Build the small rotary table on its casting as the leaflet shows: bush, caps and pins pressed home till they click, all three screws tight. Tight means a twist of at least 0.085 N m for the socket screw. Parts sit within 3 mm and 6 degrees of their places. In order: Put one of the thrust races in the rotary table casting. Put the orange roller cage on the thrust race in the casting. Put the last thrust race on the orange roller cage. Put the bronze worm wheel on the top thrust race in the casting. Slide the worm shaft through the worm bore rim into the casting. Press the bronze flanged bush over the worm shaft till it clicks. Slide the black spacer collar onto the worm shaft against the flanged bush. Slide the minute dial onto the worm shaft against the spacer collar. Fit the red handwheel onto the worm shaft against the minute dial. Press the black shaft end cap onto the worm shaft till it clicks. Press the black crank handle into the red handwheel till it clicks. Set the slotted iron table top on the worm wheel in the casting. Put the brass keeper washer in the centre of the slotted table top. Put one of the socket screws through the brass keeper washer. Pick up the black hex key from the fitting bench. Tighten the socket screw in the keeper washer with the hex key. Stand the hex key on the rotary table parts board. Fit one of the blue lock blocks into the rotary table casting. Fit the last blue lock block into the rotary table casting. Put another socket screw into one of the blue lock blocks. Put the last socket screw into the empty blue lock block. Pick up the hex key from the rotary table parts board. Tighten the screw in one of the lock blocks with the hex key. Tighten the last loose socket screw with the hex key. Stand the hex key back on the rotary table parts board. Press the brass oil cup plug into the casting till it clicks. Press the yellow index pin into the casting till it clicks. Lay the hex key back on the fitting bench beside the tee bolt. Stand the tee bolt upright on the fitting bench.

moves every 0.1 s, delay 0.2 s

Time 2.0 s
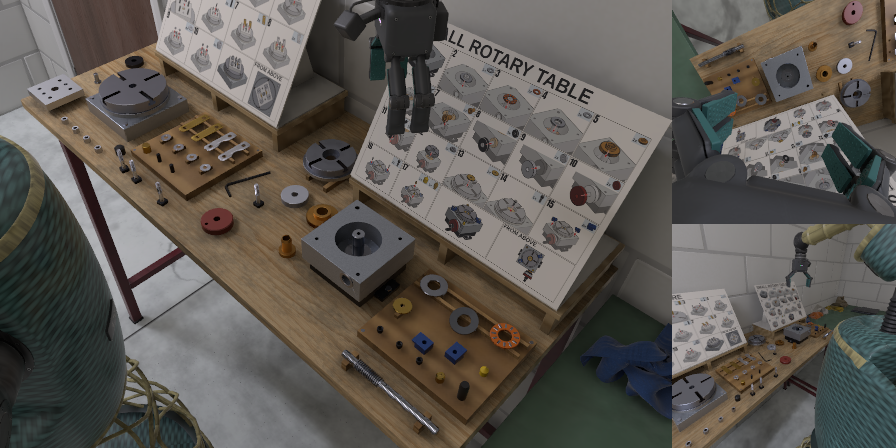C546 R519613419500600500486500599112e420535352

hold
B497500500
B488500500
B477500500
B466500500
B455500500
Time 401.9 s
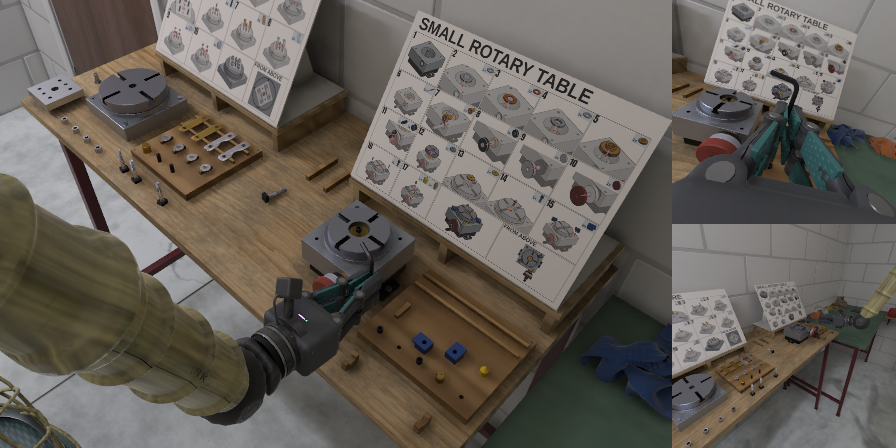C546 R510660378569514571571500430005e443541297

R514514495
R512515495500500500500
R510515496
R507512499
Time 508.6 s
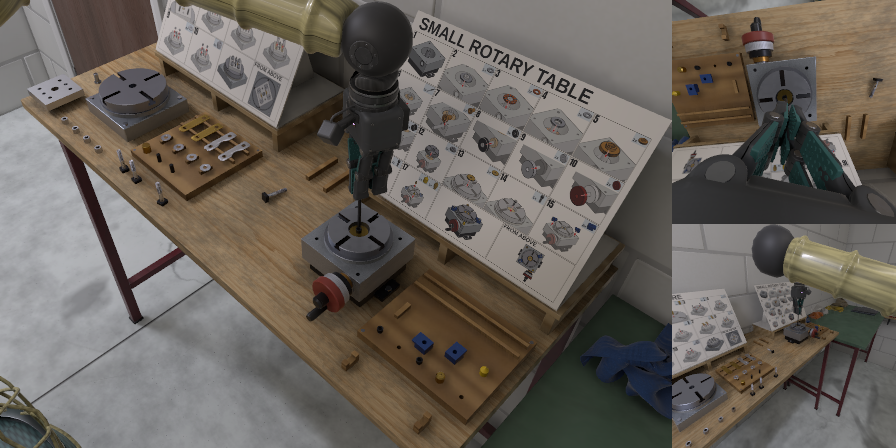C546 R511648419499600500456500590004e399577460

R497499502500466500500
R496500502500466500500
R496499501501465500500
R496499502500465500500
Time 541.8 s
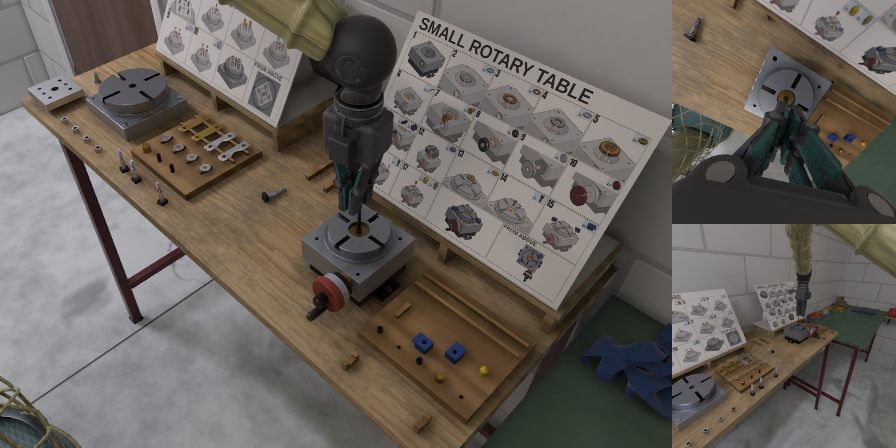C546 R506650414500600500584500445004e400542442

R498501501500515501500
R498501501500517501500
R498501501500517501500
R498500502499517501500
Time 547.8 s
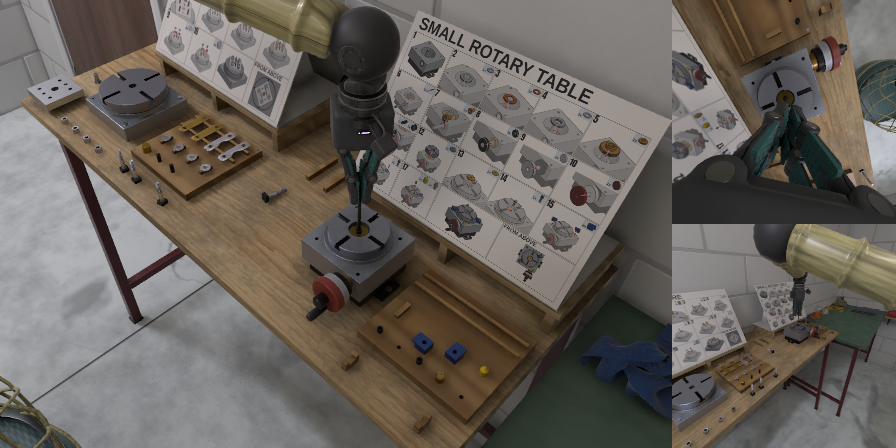C546 R508650420500600500400500493004e396568458

hold
hold
hold
R499501500500504500500
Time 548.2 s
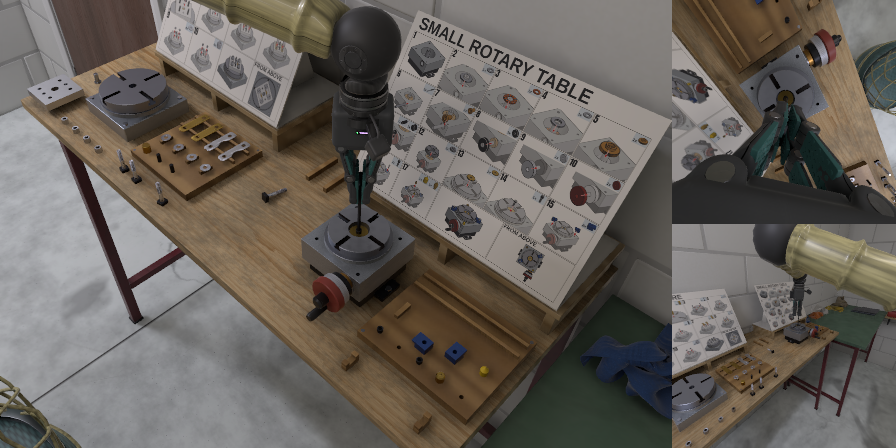C546 R508650420500600500400500505004e397569459

R500501500500508500500
R501501499500512501500
R501501499500515501500
R501501499500517501500
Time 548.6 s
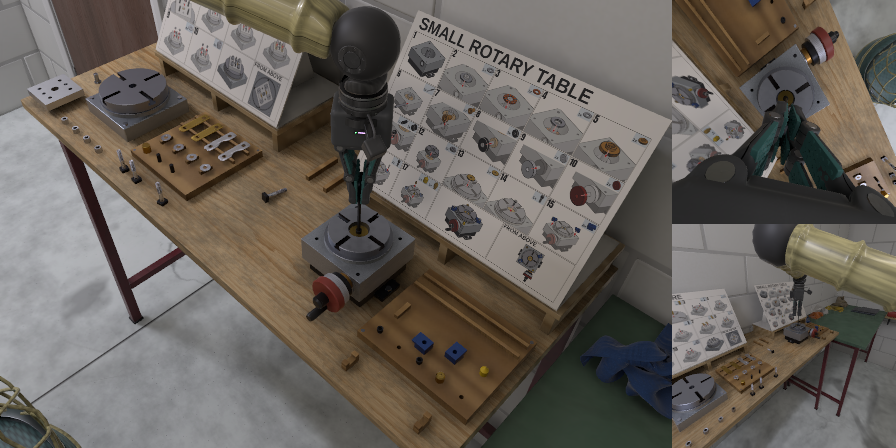C546 R508650420501600500401500513004e396570459

R501501500499518500500
R501501500499518500500
R501501499500517501500
R501501498500514501500
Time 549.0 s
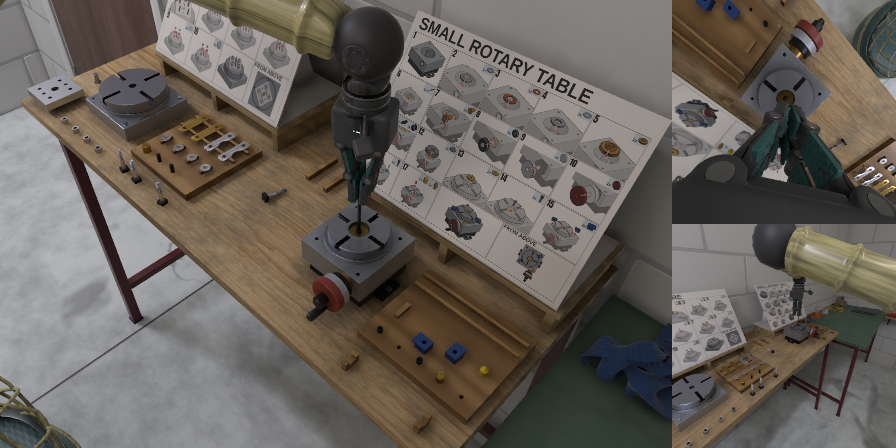C546 R509650420500600500408500538004e397572459

R501501499500509501500
R499501500500505500500
R499501499
hold
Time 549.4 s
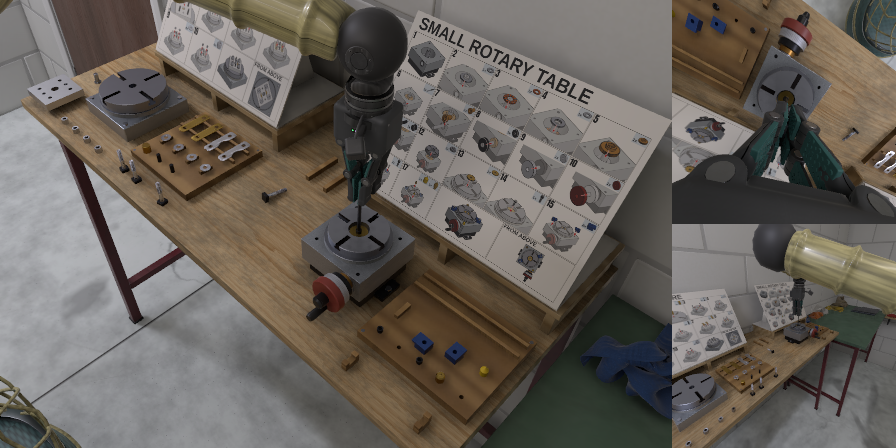C546 R510650420500600500416500554004e398573459

R499501500
hold
R500501500499503501500
R500501499500507501500
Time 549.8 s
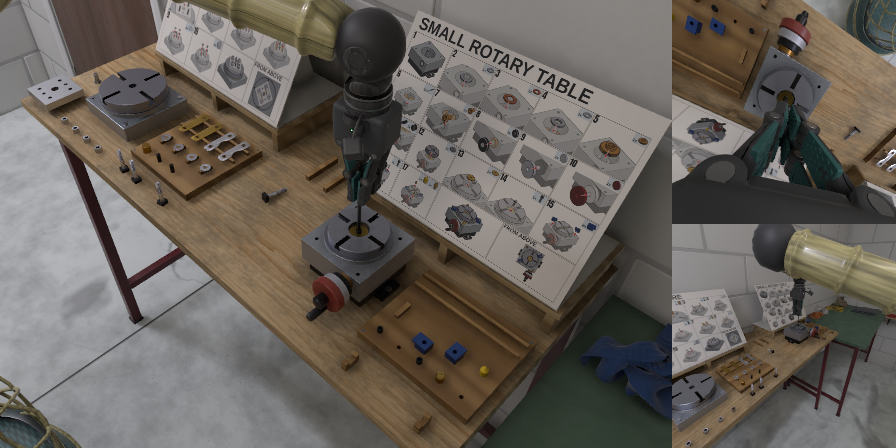C546 R510650420500600500416500555004e398573459

R501501499500512501500
R500501499500516500500
R500501500499517500500
R500501500499517500500
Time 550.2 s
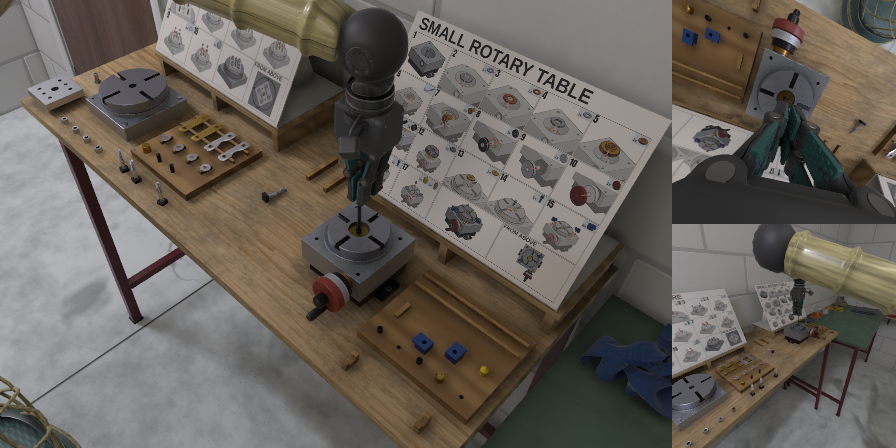C546 R510650419500600500424500566004e398574459

R501501499500518501500
R500501498501517501500
R499501499500514500500
R499501499500510500500
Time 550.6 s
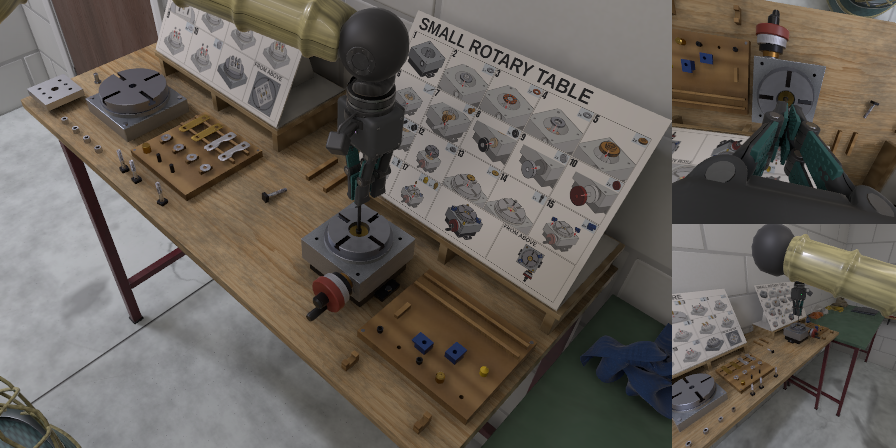C546 R511650419500600500444500583004e398576460

R500501500500506501500
hold
hold
hold
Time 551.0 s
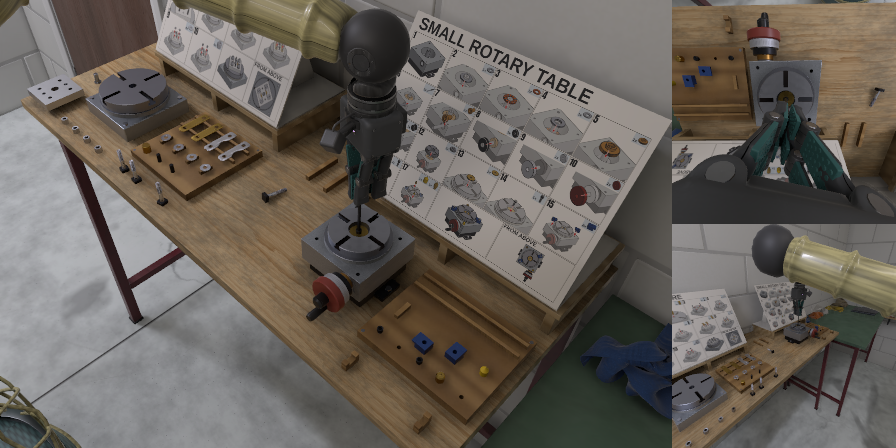C546 R511650418500600500454500589004e399577460

R499501500500504500500
R499501500500508500500
R500501499500513501500
R500501499500517501500
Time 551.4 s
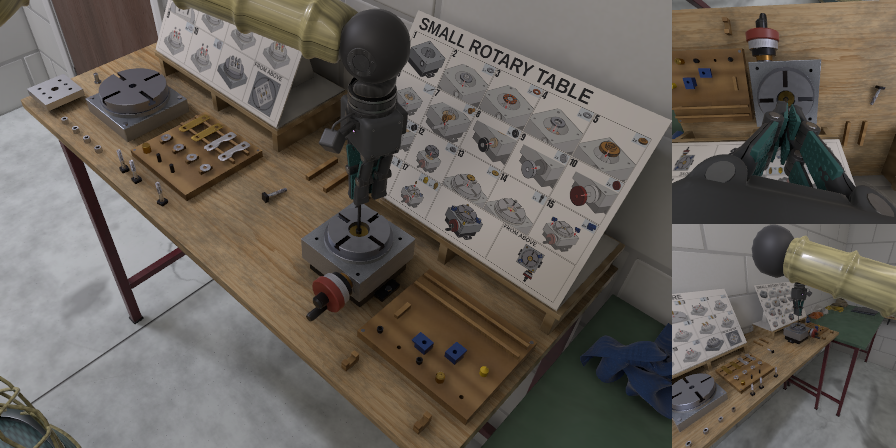C546 R511650418500600500457500590004e399577460

R499501499500519500500
R499501499500519500500
R500502499500519501500
R500502498501518501500
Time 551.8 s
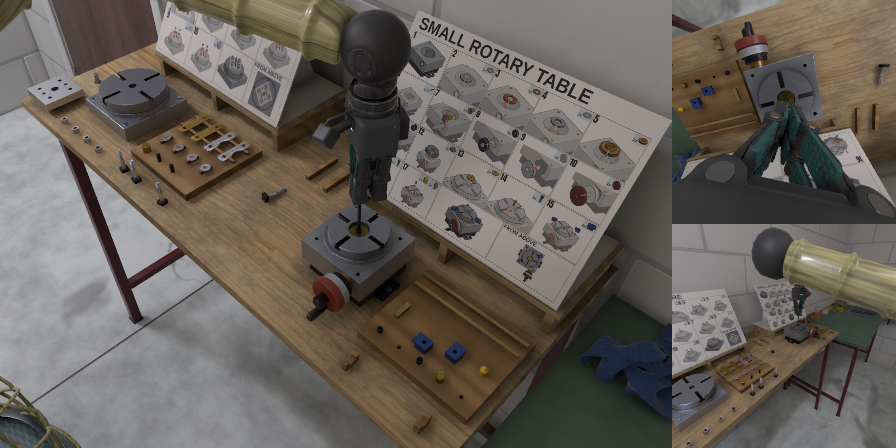C546 R511650418500600500479501598004e399578460

R499501499501515500500e501506501
R499501500500511500500
R499501500500507500500
hold
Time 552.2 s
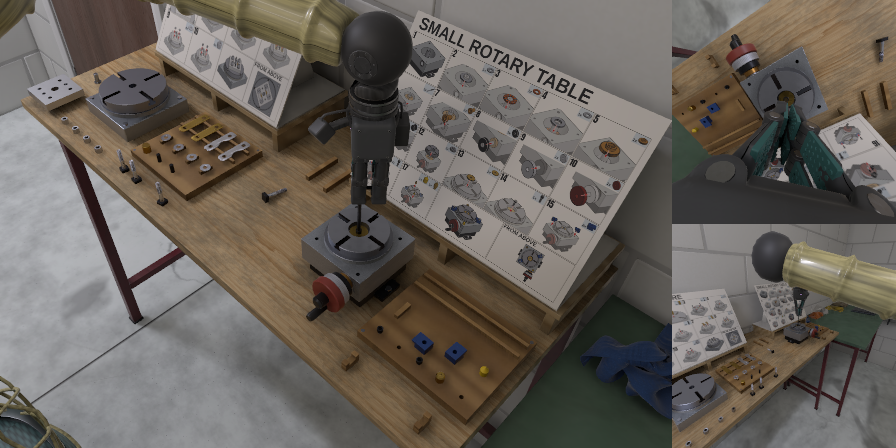C546 R511650417500600500501500600005e400580460

hold
hold
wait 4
R499501500501500500500
R499501500501499500500
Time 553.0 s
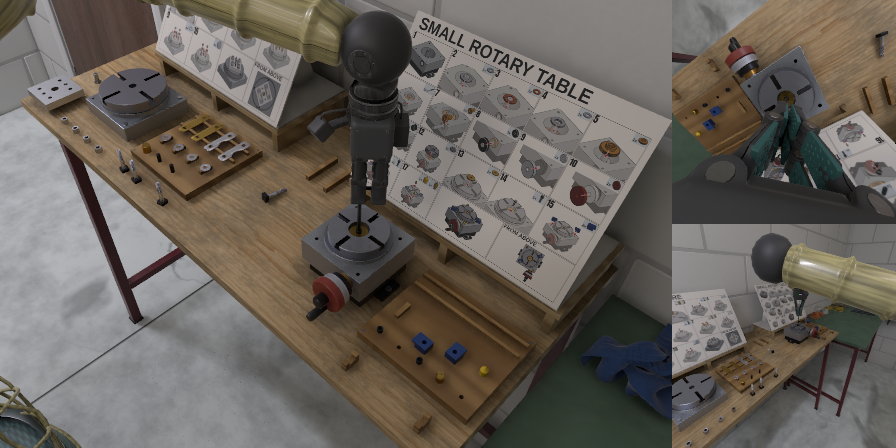C546 R511650417500600499504501600005e399581461

R500501501500497501500
R500500501500495501500
R499499501500495500500
R499498501500496500500
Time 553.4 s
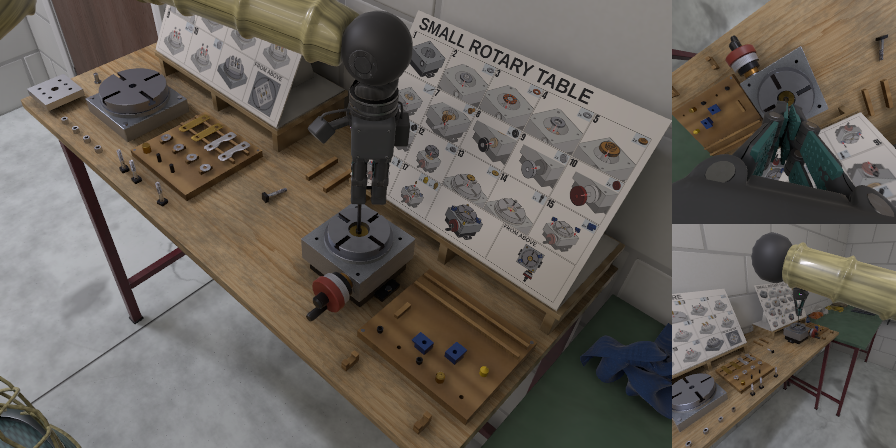C546 R511650417500600500500500600004e400580461

R499496501500497500500
R499494500
R499494500
R500495500
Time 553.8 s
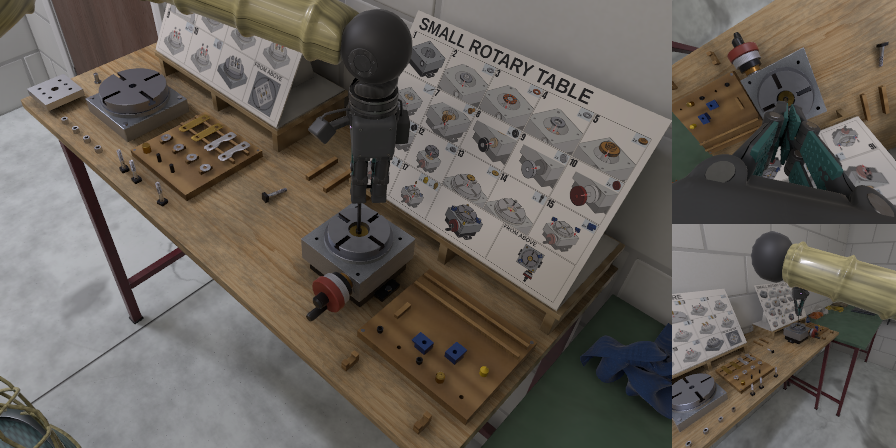C546 R511649417500600500495500600004e399580461

R500497500
R500498500
hold
hold
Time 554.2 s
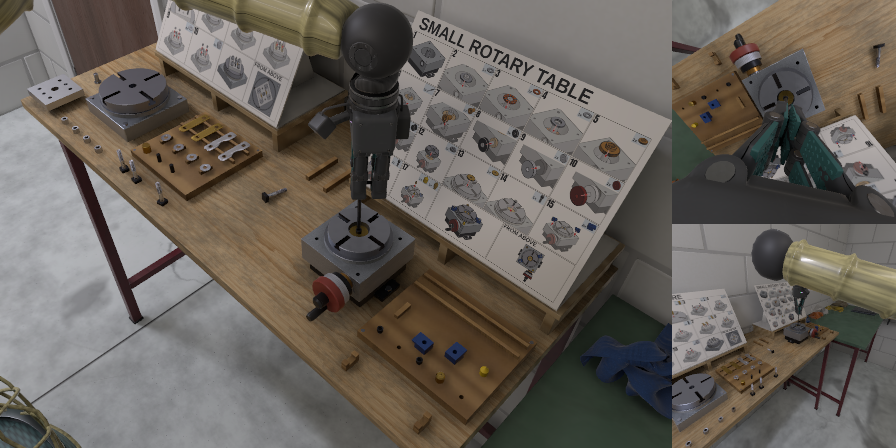C546 R511648417500600500495500600004e399579460

hold
R500498500500497500500
R500496499500494500500
R501492498500489500500
R502490497500484500500
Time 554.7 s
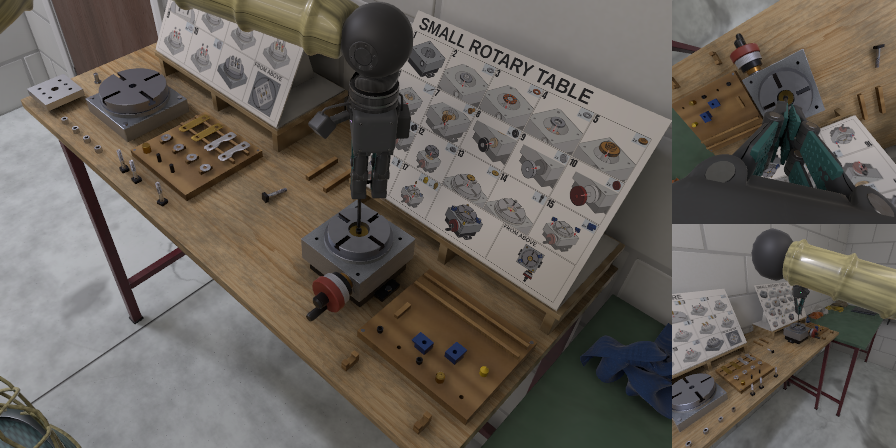C546 R511647417500600500493500600004e399578460

R503489494500478500500
R503490492500473500500
R504494490500471500500
R505497488500470500500
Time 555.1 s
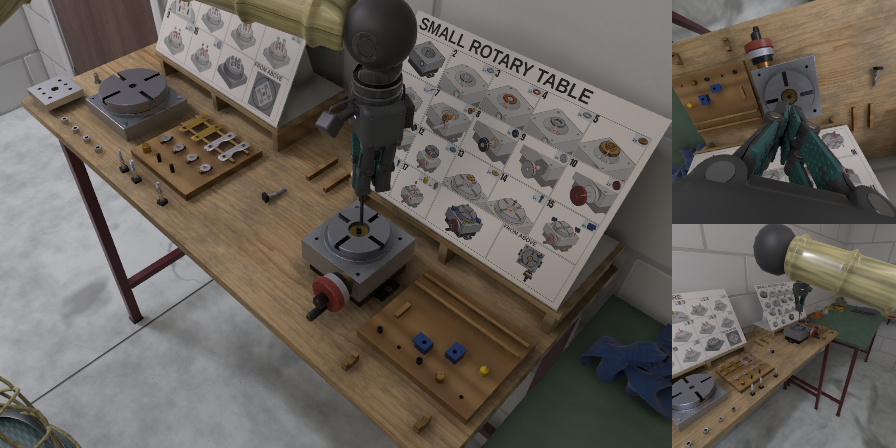C546 R512643416500600500469500595004e400575459

R505500487500469500500
R504500487500469500500
R504499487500470500500
R504499488500470500500
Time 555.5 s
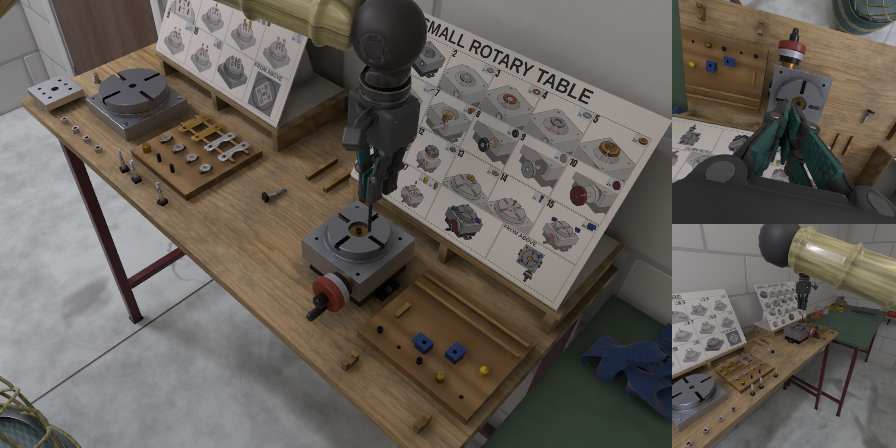C546 R514642411500600500430500572004e403570455

R504500487500469500500
R505499487500469500500
R505499487500470500500
R504500488500470500500
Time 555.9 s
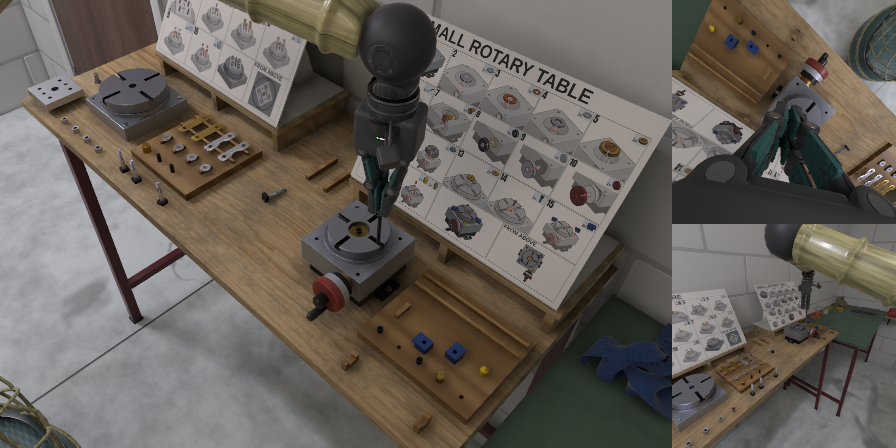C546 R516642405499600500405500532004e407566451

R504501487500469499500
R504501487500469499500
R505502486500469500500
R506503484500470500500
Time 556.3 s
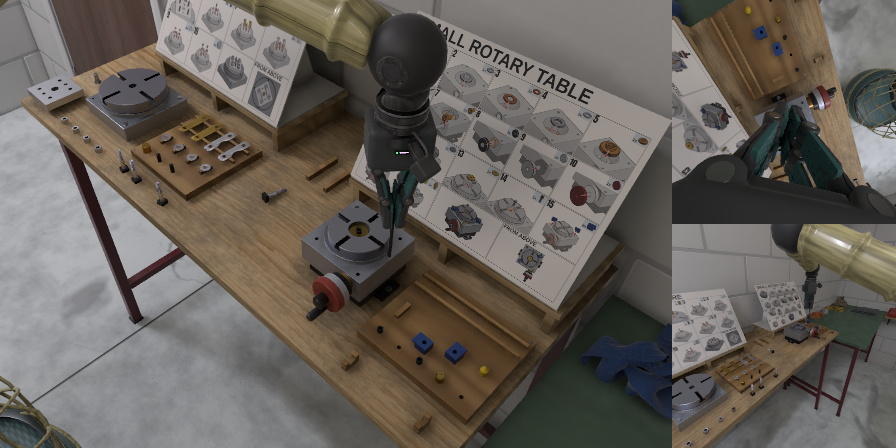C546 R519642399500600500401500486004e411561447

R506504484500470500500
R507505484500470500500
R507505484500469500500
R506505484500469500500
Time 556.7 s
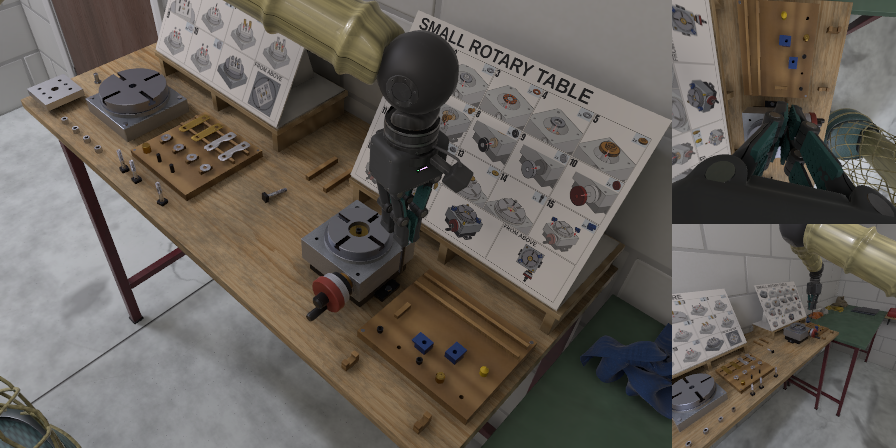C546 R521644393500600500418500443004e415556441

R505505484500470499500
R506505484500469500500
R506504485500469500500
R507504484500469500500
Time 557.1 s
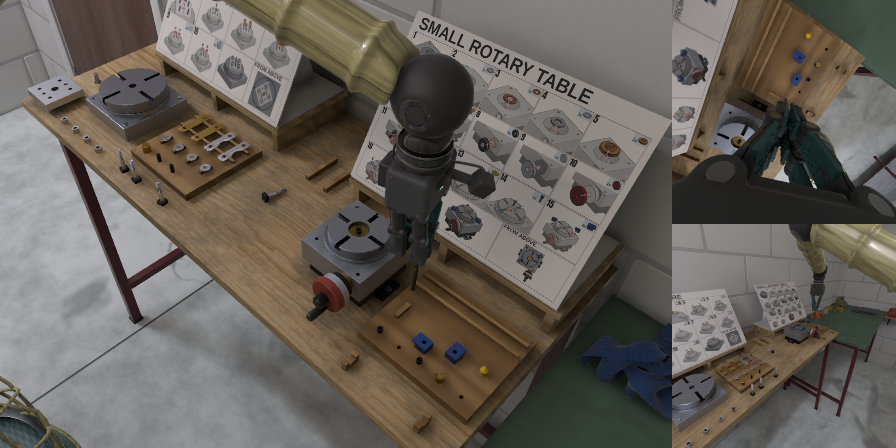C546 R524647385500600500452500412004e421552435

R506505484500470500500
R506505483500470500500
R506505484500469499500
R506505485500469499500
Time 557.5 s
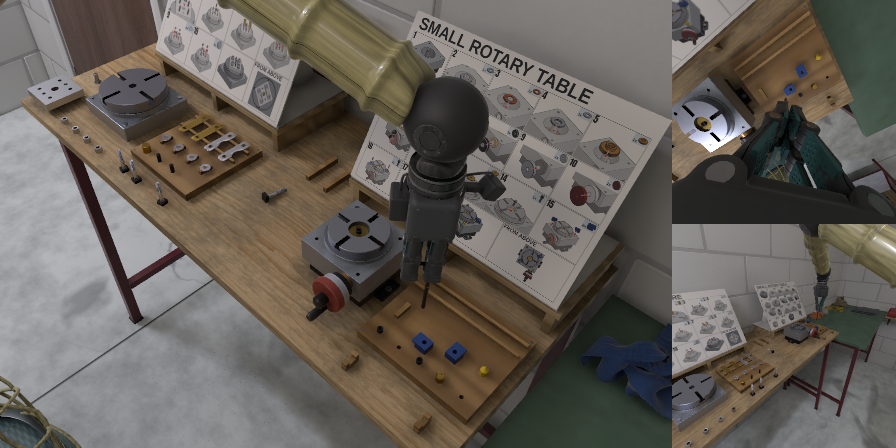C546 R527649379499600500497500400004e426548427

R508506485500469500500
R509506486500469500500
R509507485500469500500
R509507486500470500500
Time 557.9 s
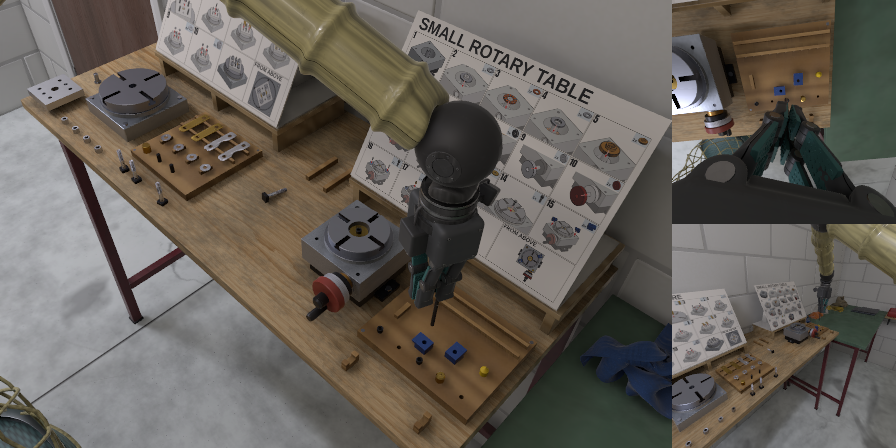C546 R531652372500600500543500410004e431544417

R510506487500470500500
R510507487500469500500
R509507486500469499500
R508507486501470499500
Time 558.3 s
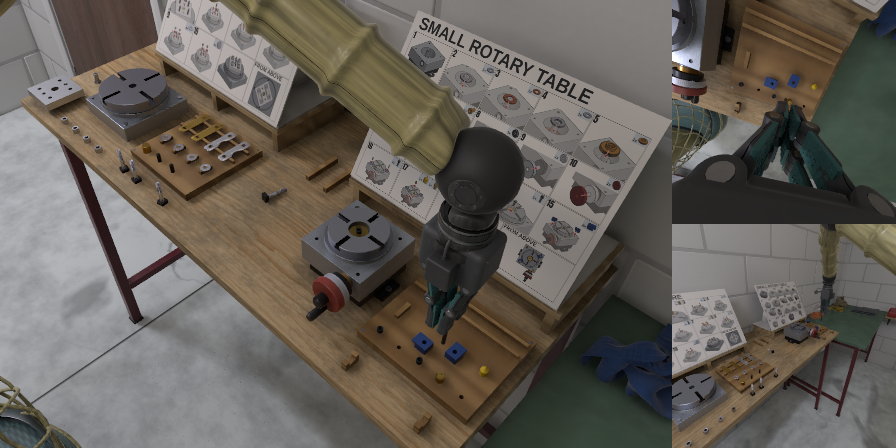C546 R535655366499600500579500439004e437542407

R509506487500469500500e512493469
R509506487500469500500e512497473
R509507488500471500500e510505487
R507509490500473500500e509508490
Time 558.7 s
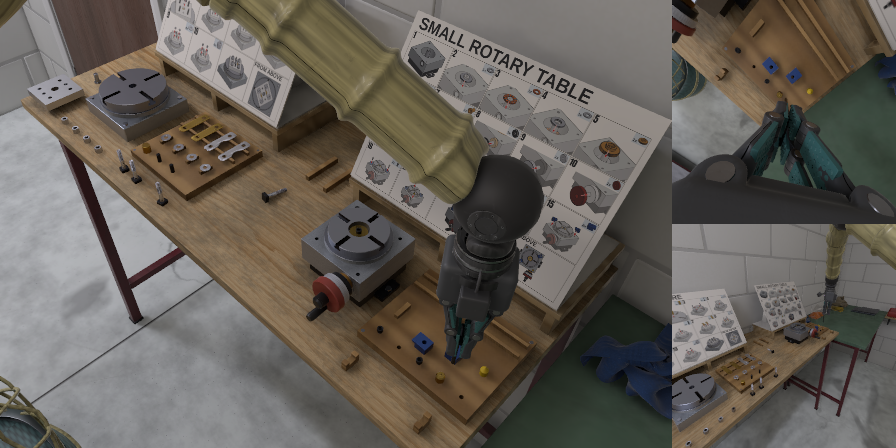C546 R539659360499600500598500482004e442539395

R505509492500478499500
R503509494500485499500e506507496
R502509496500488500500e506511505
R502509499500489500500
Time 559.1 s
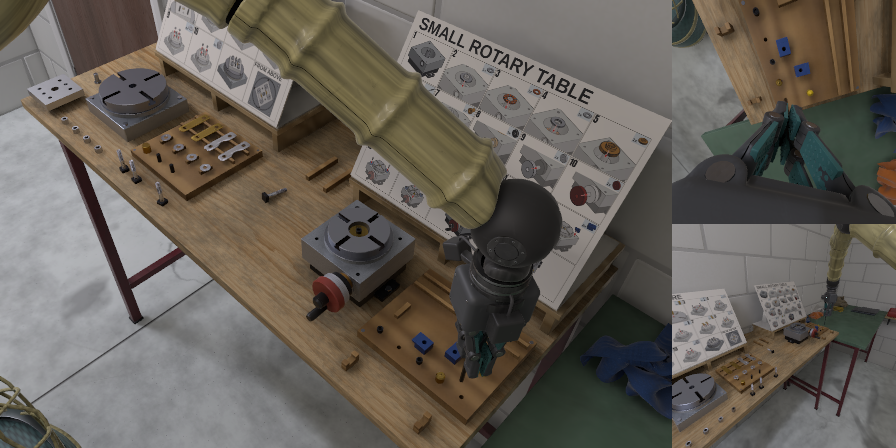C546 R543663355500600500598500522004e446541389

R502508499500491500500
R501505499500493500500
R500503500500495500500
R499501501500497499500
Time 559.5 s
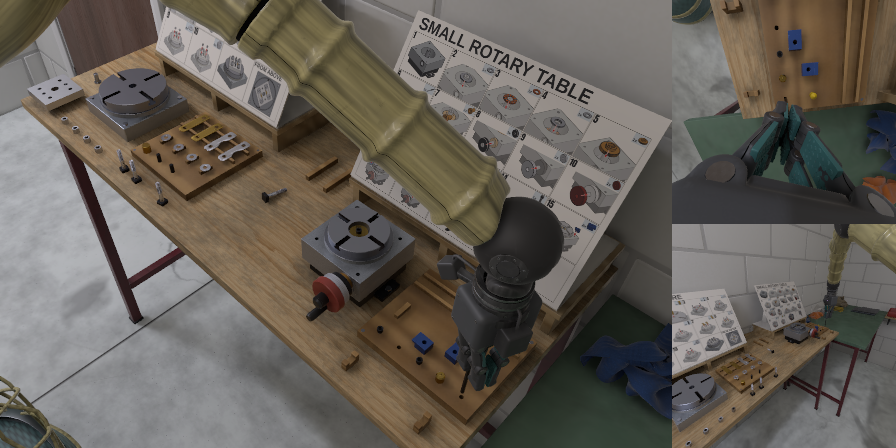C546 R544667354500600500593501537004e449545389

hold
R499499500500500500500
R500499500
hold
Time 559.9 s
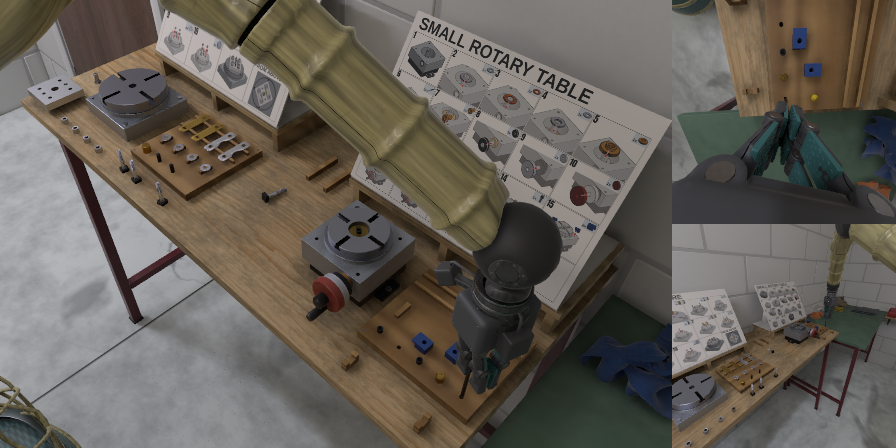C546 R544668354500600500591500542004e449545388

hold
hold
hold
R499498500
hold
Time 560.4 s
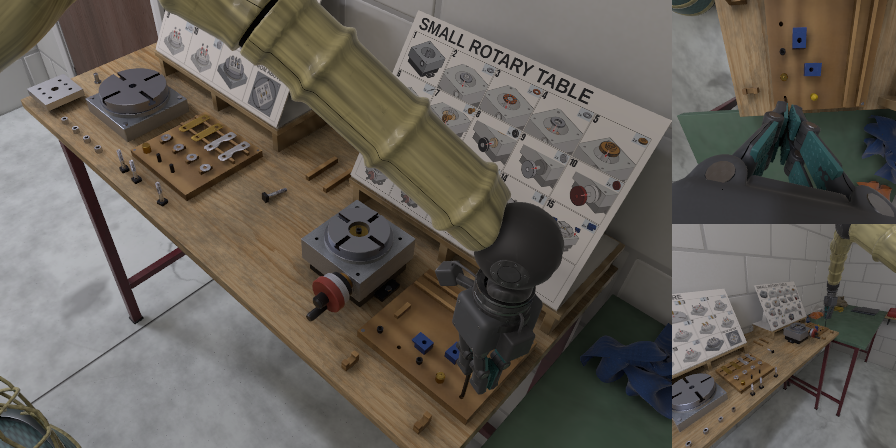C546 R545668353500600500591500542004e449545388

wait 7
R499500501
R498501501
R498501500
R499501500
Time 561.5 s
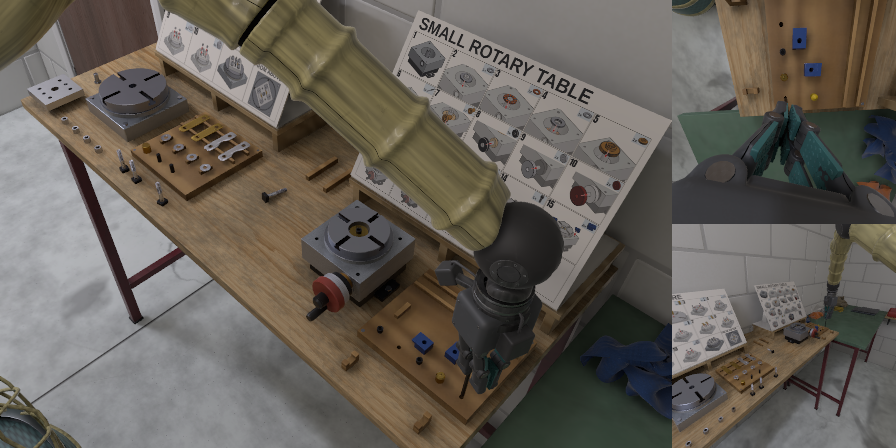C546 R544668354500600500591500542004e449545388

R499501500
R499501500
R499501500
R500501500
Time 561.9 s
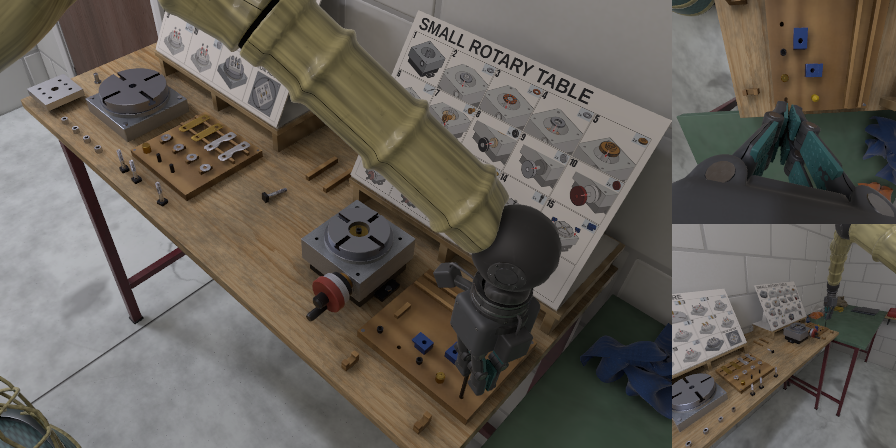C546 R544669353500600500591500542004e449545388

R500501500
R499501500
R499501500
R499501500
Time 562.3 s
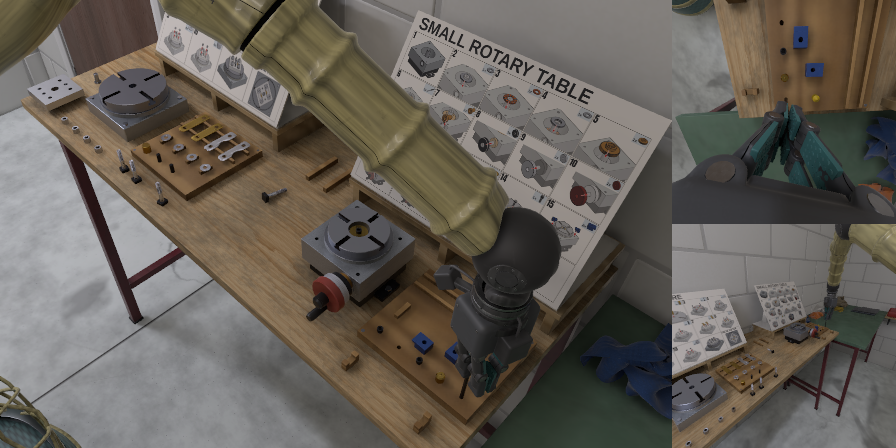C546 R544670353500600500591500542004e450546388

hold
hold
hold
hold
hold
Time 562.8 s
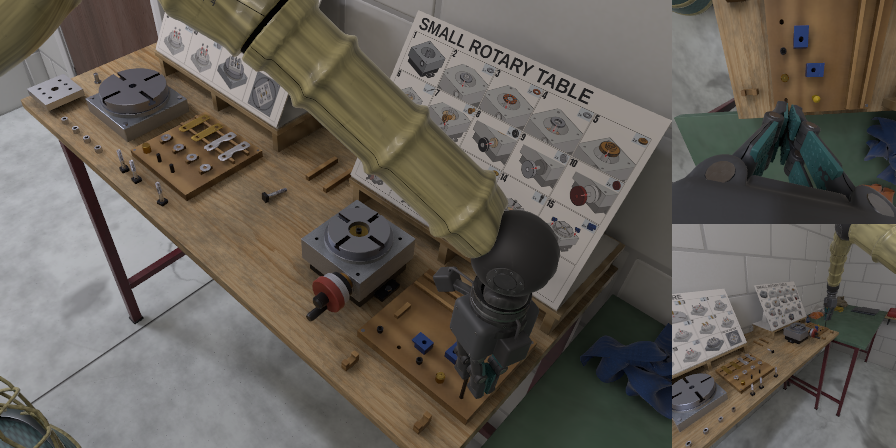C546 R544670353500600500591500542004e450546388

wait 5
R499500500
R499501500
R499502500
hold
R499501500
R499501500
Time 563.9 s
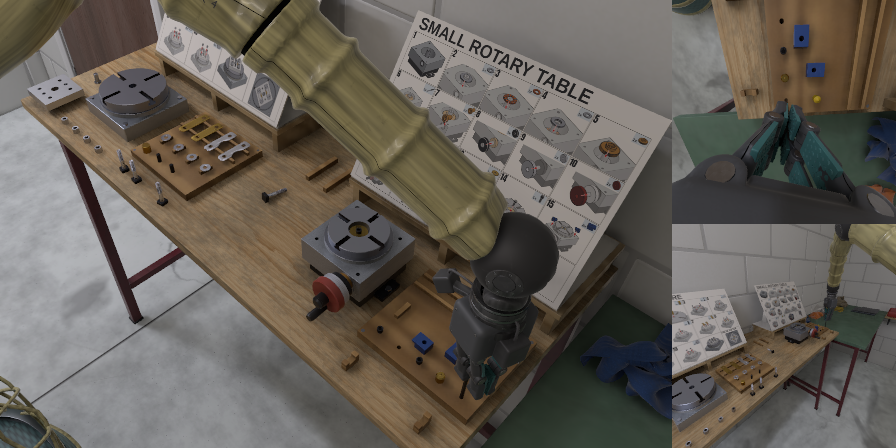C546 R544671353500600500591500542004e450546388

R499501500
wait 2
R500501500500500501500
R500501500501500501500
R500501499502500501500
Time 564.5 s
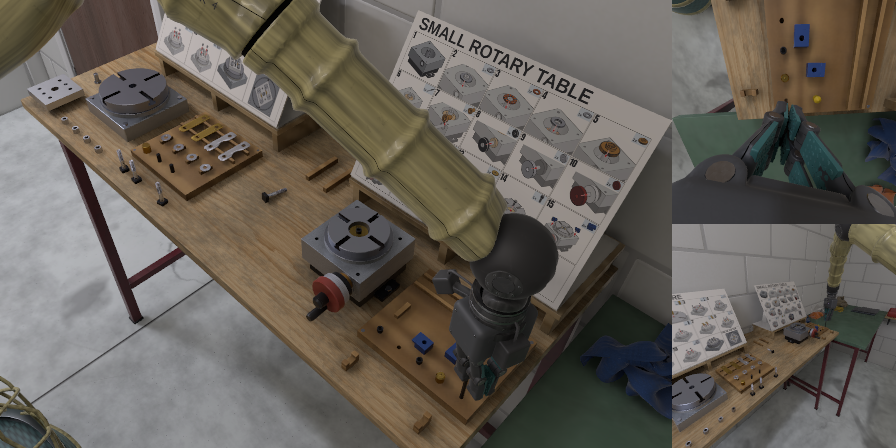C546 R544672353500600500591500542004e450547387

R500501498503500501500
R501501497504500502500
R501501498504500502500
R501501497504500502500
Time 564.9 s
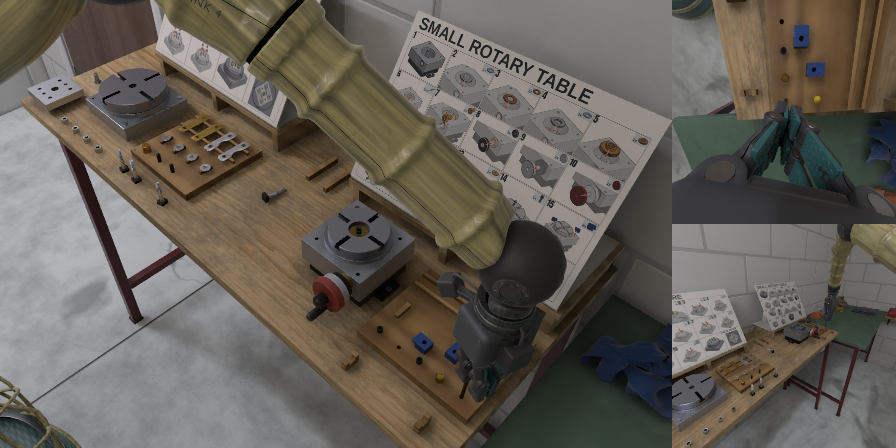C546 R545672353498600504591500542004e451547385

R500501497504500501500
R500500498503500501500
hold
R499500499
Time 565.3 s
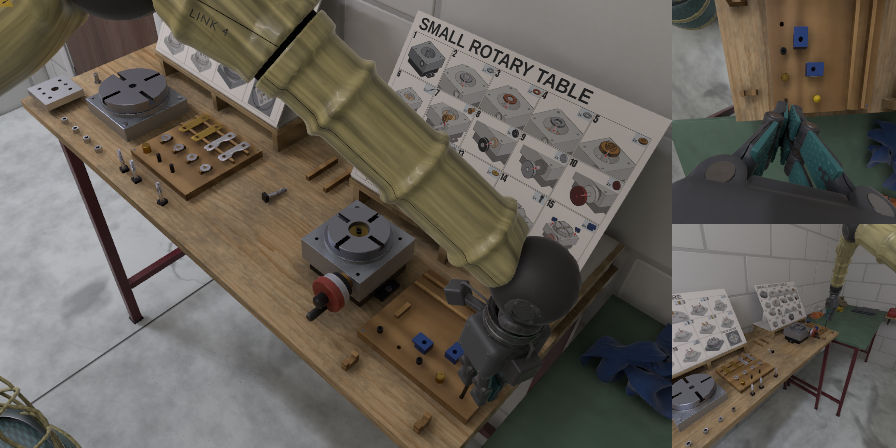C546 R545672351495599510591500542004e454547378

hold
hold
R500500499500500500514
hold
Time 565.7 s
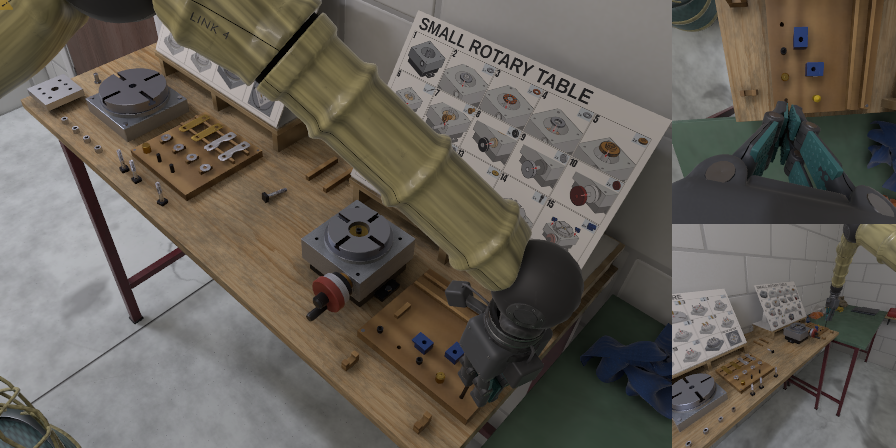C546 R545672351495599511591500542004e454547377

hold
R499499501
R499498502
hold
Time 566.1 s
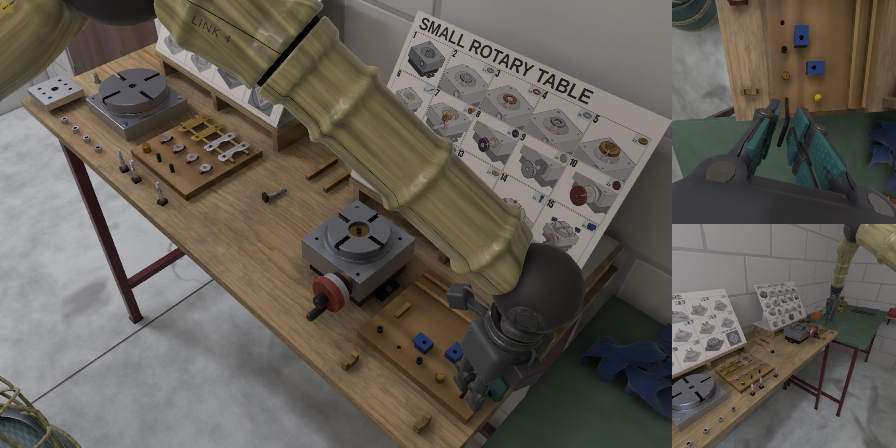C546 R545672351495599511591500542020e454547377

R499499501
hold
hold
hold
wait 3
